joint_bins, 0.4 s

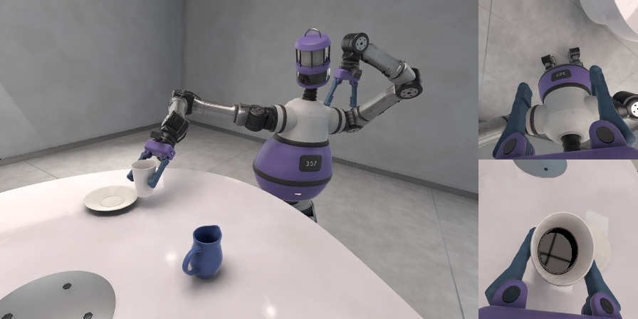R joints 61 106 -63 100 -118 49 -131, 432 -728 92, 60 -48 -64, -63 -78 -1, 61. L joints 131 6 -75 84 -49 109 -89, 307 -23 322, 0 0 -100, 0 -100 0, 100. Torso joints 156. Camera 1185 -673 469, -88 28 -37, 26 96 10

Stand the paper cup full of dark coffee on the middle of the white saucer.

121 124 126 82 154 109 91 153 128 128 128 128 128 128 128 255 128
